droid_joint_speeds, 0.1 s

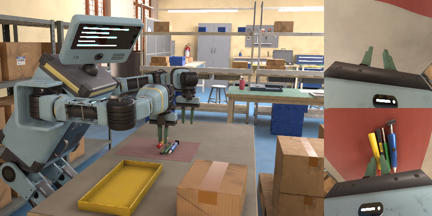R joints 124 12 -83 95 90 -97 -8, 487 3 38, -1 -1 -100, 100 0 -1, 13. L joints 132 45 -88 97 96 -96 -38, 547 245 73, -1 0 -100, -100 1 1, 30. Torso joints 277. Base. Camera 836 -1327 449, -25 95 -19, 97 26 1

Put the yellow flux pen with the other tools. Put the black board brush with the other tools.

[-0.06, -0.02, -0.01, -0.07, 0.00, 0.03, -0.06, 0.74, -0.01, 0.02, 0.00, 0.00, 0.00, 0.01, -0.02, 0.73, 0.000, 0.000, 0.000, 0.00]
